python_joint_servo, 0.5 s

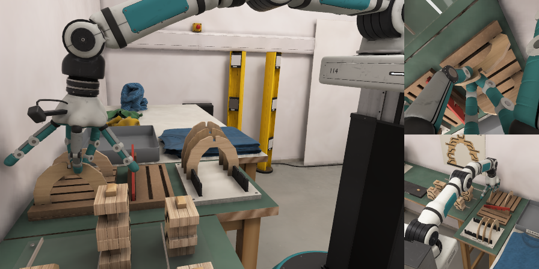R joints 4 77 37 -1 57 93, 832 -58 105, 14 -2 -99, -12 -99 0, 5, tips 0 -10 148, 113 -37 129, 7 9 148, -6 8 149, -112 -37 129. Torso joints 743. Base. Camera 781 525 320, -35 -90 -26, -93 36 2
arm.servo_j([0.073, 1.350, 0.650, -0.010, 1.001, 1.621])
arm.gripper.move(0.005)
arm.move_thumb(0.000, -0.010, 0.148)
arm.move_index(0.113, -0.037, 0.129)
arm.move_middle(0.007, 0.009, 0.148)
arm.move_ring(-0.006, 0.008, 0.149)
arm.move_little(-0.112, -0.037, 0.129)
torso.move(0.743)
base.move(0.000, 0.000, 0.000)

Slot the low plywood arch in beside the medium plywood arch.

arm.servo_j([0.074, 1.264, 0.741, -0.010, 0.995, 1.620])
arm.gripper.move(0.026)
arm.move_thumb(0.000, 0.021, 0.120)
arm.move_index(0.103, -0.034, 0.137)
arm.move_middle(-0.012, -0.016, 0.124)
arm.move_ring(0.012, -0.018, 0.123)
arm.move_little(-0.103, -0.034, 0.138)
